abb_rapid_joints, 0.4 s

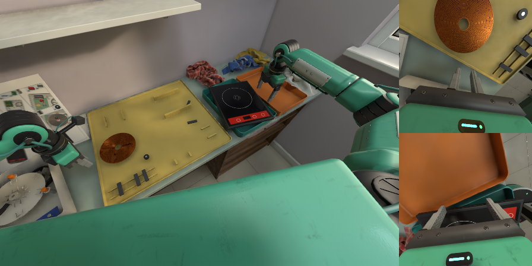R joints 68 61 -65 86 -101 94 108, 619 -469 886, 0 0 -100, -100 -7 0, 100. L joints 67 82 -73 135 -97 88 4, 385 362 894, 0 0 -100, -75 -66 0, 24. Torso joints 583. Base. Camera 124 -14 1361, 54 -11 -83, -20 -98 0
T_ROB_R: MoveAbsJ [67.6,61.1,-65.0,86.2,-100.9,94.1,108.3], vmax, fine, tool0;
T_ROB_R: g_MoveTo 100.0;
T_ROB_L: MoveAbsJ [66.8,82.0,-73.1,135.0,-96.8,87.8,3.8], vmax, fine, tool0;
T_ROB_L: g_MoveTo 23.7;
Set_torso [583.2];
Set_base [0.0,0.0,0.0];

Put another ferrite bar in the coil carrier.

T_ROB_R: MoveAbsJ [67.6,61.2,-65.0,86.3,-100.8,94.2,108.3], vmax, fine, tool0;
T_ROB_L: MoveAbsJ [70.6,60.1,-75.6,130.5,-99.2,93.9,9.2], vmax, fine, tool0;
Set_torso [582.1];
